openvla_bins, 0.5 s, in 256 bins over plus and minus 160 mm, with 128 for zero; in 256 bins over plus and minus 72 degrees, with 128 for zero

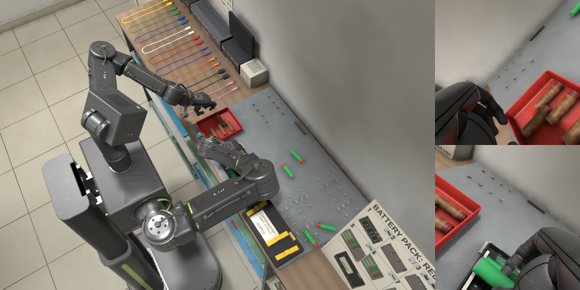R 48 30 1516, -1 41 91, 87 -44 20, 6, tips 13 27 104, 13 52 105, 5 38 52, -9 36 47, -18 35 43. L -44 -136 1578, 17 48 86, -91 42 -6, 13, tips 14 -21 90, 14 -57 92, 5 -36 62, -9 -34 55, -18 -32 49. Base. Camera 1370, -7 -52 -85

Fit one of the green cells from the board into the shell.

128 129 128 128 128 128 0 128 128 128 128 128 128 128 128 128 128 128 128 128 128 128 128 129 127 128 128 128 39 128 128 128 128 128 128 128 128 128 128 128 128 128 128 128 128 128 128
